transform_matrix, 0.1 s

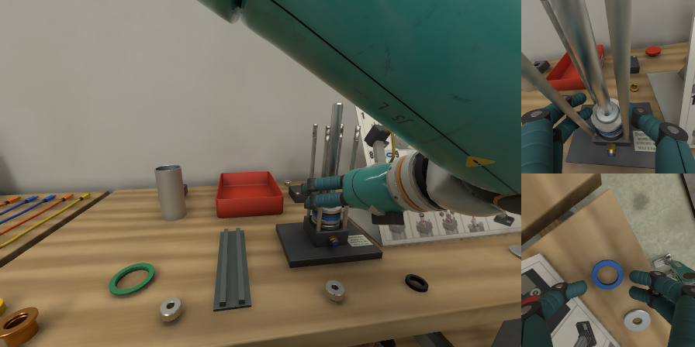R 409 -618 25, 0 0 -100, -87 50 0, 52, tips 0 -35 132, 12 34 133, -12 34 133. L 499 -182 91, 85 12 -51, 2 -98 -21, 46, tips 0 30 146, 12 -38 147, -12 -29 148. Base. Head -9 17. Camera 200 -14 239, 94 -14 -30, -15 -99 0
right matrix: -0.498 -0.867 -0.002 0.409 -0.867 0.498 -0.003 -0.618 0.004 0.000 -1.000 0.025; gripper: 0.052; thumb: 0.000 -0.035 0.132; index: 0.012 0.034 0.133; middle: -0.012 0.034 0.133
left matrix: 0.524 0.016 0.852 0.499 -0.167 -0.978 0.121 -0.182 0.835 -0.206 -0.510 0.091; gripper: 0.046; thumb: 0.000 0.030 0.146; index: 0.012 -0.038 0.147; middle: -0.012 -0.029 0.148
base: 0.000 0.000 0.000
head: -0.151 0.300

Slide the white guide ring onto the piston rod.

left matrix: 0.523 0.016 0.852 0.499 -0.168 -0.978 0.121 -0.182 0.836 -0.206 -0.509 0.090; gripper: 0.031; thumb: 0.000 0.021 0.144; index: 0.012 -0.039 0.146; middle: -0.012 -0.018 0.146
head: -0.153 0.300
